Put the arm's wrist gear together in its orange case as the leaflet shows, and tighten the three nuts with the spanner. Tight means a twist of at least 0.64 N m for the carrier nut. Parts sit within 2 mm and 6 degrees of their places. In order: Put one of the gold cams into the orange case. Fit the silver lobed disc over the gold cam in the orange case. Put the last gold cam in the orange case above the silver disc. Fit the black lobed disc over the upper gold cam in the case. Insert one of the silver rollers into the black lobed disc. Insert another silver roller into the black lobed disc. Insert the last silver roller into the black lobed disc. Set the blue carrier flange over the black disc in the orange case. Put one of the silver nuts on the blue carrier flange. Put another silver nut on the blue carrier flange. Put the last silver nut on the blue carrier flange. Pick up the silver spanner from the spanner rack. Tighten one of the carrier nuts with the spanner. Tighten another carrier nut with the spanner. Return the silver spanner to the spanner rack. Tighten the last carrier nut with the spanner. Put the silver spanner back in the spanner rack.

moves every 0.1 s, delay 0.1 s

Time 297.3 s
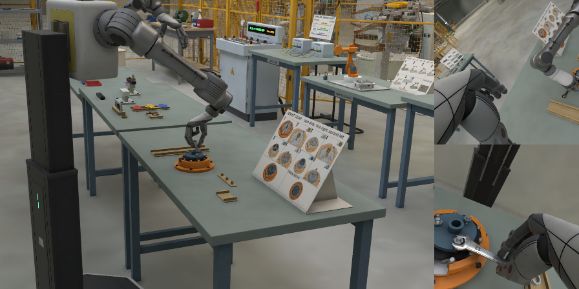C517 R485673828496599491400497506008t516538634i526562636m507563635r489547560e498597754 L450573895500600500402500522104t509510633i525388635m506387635r489387631e349559921

R525499495501533500500t494520493e506501470
R524499492501533500500t494520493e504503466
R523499489501533500500t494520493
R522500486500534500500t494520493
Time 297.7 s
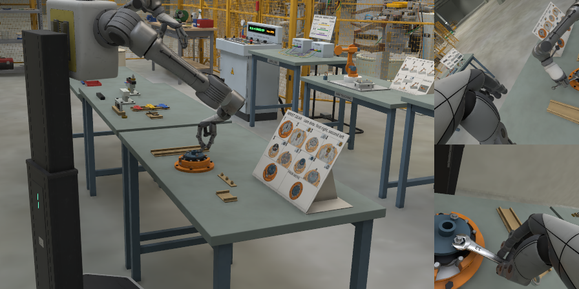C517 R496673826492599494415497553008t516538634i526562636m507563635r489547560e500598738 L450573895500600500402500522104t509510633i525388635m506387635r489387631e348559921

R521499483500534499500t494520493
R518499481501533499500t494520493
R515499479501533499500t494520493
R513500478501533500500t494520493
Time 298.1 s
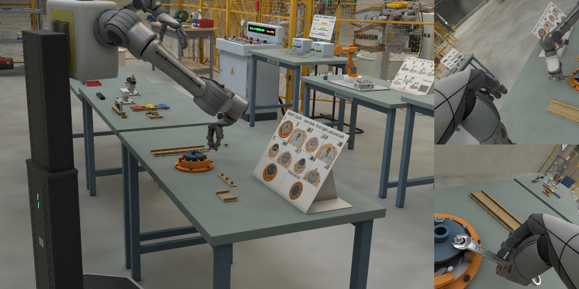C517 R504673819491600498451498587008t516538634i526562636m507563635r489547560e497600719 L450573895500600500402500522104t509510633i525388635m506387635r489387631e348559921

R510500476501533500500t494520493
R507499475501533499500t494520493
R504499474501533499500t494520493
R500500474500533499500t494520493
